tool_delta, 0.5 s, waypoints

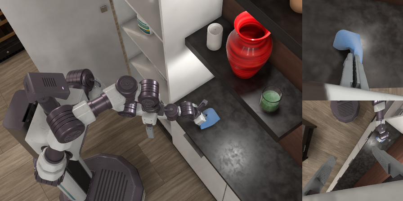R -113 1360 664, 0 100 0, 19 0 98, 104. L 120 1971 973, 46 87 21, 41 0 -91, 4. Camera 2037, -8 87 49, 100 9 0

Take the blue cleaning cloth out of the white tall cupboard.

R500500500500500500500 L480526524500500500496
